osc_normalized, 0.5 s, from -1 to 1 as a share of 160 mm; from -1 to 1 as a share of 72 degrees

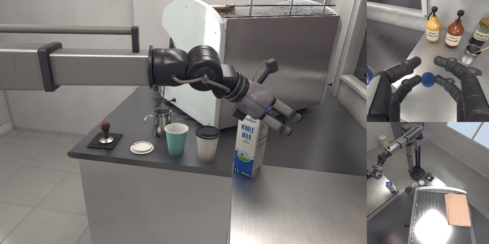R 297 -933 254, 33 -78 -53, -92 -39 0, 20, tips 18 -18 146, 18 18 147, -18 19 147, -18 -19 147. Camera -329 -797 519, 89 15 -42, 18 -98 2

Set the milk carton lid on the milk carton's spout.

[0.286, 0.110, 0.104, -0.051, -0.036, 0.377, 0.68, 0.000, 0.000, 0.000, 0.000, 0.000, 0.000, 0.000, 0.000, 0.000, 0.000, 0.007, -0.009]
